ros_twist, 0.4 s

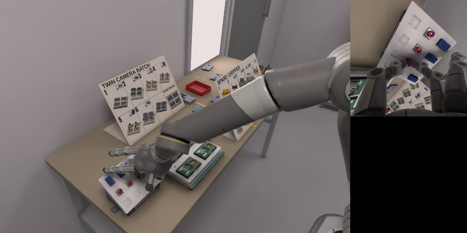R 647 230 100, 52 10 -85, 63 62 46, 9, tips 0 -17 175, 30 111 168, 0 15 177, -30 113 166. Base. Camera 166 517 739, 59 -55 -59, -68 -73 0

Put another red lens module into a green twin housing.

twist: {linear: {x: -0.022, y: -0.006, z: 0.037}, angular: {x: 0.00, y: 0.00, z: 0.00}}
gripper: {position: 0.000}
thumb: {thumb_x: 0.000, thumb_y: 0.000, thumb_z: 0.000}
index: {index_x: 0.000, index_y: -0.008, index_z: 0.005}
middle: {middle_x: 0.000, middle_y: 0.000, middle_z: 0.000}
ring: {ring_x: 0.000, ring_y: -0.025, ring_z: 0.015}
cmd_vel: {linear: {x: 0.000, y: 0.000}, angular: {z: 0.000}}
